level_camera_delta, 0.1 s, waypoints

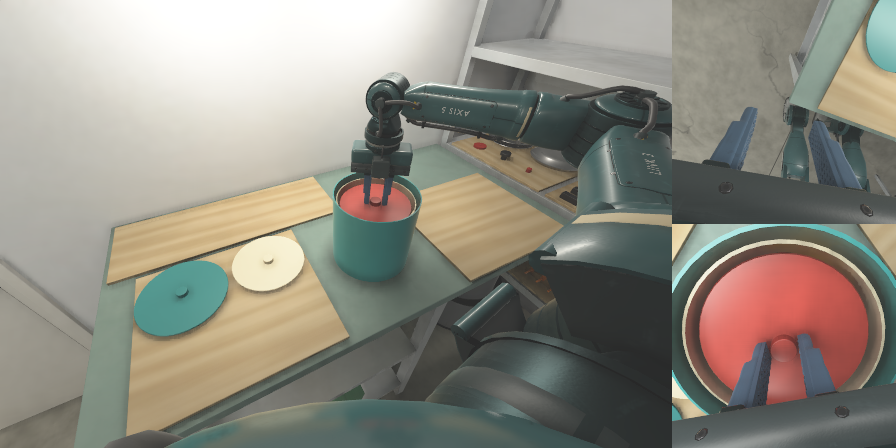R 86 351 474, 0 100 0, 99 0 -13, 27. L -449 243 80, 0 100 0, 82 0 57, 50. Base. Head -35 42. Camera 525, 0 67 74, 100 0 0

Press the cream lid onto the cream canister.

R500470500500499500500 L501500500 B500500500 E503499
